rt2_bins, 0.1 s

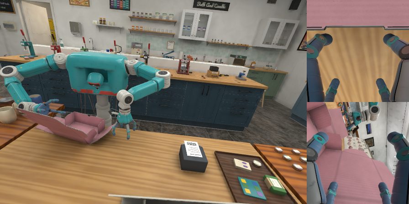R 419 -133 945, 25 96 9, 82 -26 52, 119, tips 0 -66 123, 66 0 123, 0 66 123, -65 0 124. L 473 295 890, 0 0 -100, -86 -51 0, 105, tips 0 59 123, 59 0 123, 0 -59 123, -59 0 123. Base. Camera 1126 427 1387, -91 2 -41, -2 100 9

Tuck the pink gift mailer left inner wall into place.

0 126 129 128 127 127 128 15 128 128 128 128 128 128 128 128 128 127 128 127 128 128 128 128 128 128 43 128 128 128 128 128 128 128 128 128 128 128 128 128 128 128
